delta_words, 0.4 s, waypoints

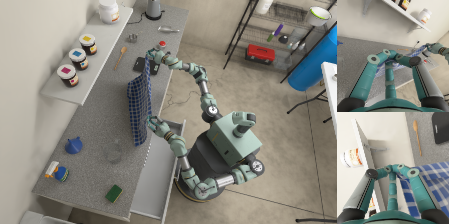R -25 1107 1147, -72 27 64, -23 78 -58, 0, tips 0 -6 147, 6 2 146, -8 5 147. L 2 1100 592, -70 9 71, 33 -84 44, 3, tips 0 7 146, 9 6 145, 7 -8 145. Camera 2348, 9 86 50, 99 -10 0

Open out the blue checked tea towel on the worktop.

R right 56 down 59 away 1 tipnear 3 cw 5 tipright 7 open 40t500529479i468483470m536479468 L right 24 down 48 away 7 tipnear 2 tipright 1 open 39t500473480i463510470m524527469
